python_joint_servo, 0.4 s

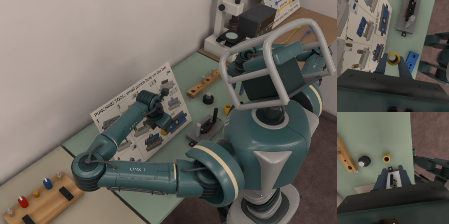R joints 83 78 -75 132 -85 97 -41, 323 -300 162, -1 0 -100, -100 -9 1, 31. L joints 98 50 -92 125 -80 69 -11, 367 93 179, 4 -37 -93, -100 -8 -1, 30. Torso joints 424. Base. Camera -219 629 1066, 51 -49 -71, -68 -73 1
right.servo_j([1.441, 1.368, -1.307, 2.302, -1.491, 1.691, -0.724])
right.gripper.move(0.031)
left.servo_j([1.710, 0.879, -1.607, 2.185, -1.391, 1.199, -0.199])
left.gripper.move(0.030)
torso.move(0.424)
base.move(0.000, 0.000, 0.000)

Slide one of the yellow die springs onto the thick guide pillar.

right.servo_j([1.442, 1.368, -1.306, 2.302, -1.489, 1.691, -0.724])
left.servo_j([1.732, 0.555, -1.624, 2.151, -1.488, 1.137, 0.109])
left.gripper.move(0.000)
